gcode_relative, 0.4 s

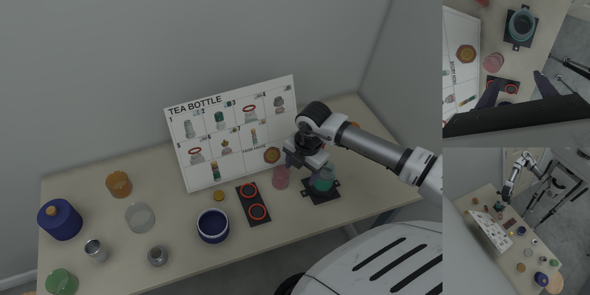R 604 -223 168, 0 0 -100, -92 -39 0, 71. Base. Camera 199 126 951, 59 -18 -79, -36 -93 -6

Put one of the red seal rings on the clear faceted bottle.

G91 G1 X2.2 Y81.3 Z-47.4 A0.0 B0.1 C7.5 S71.2
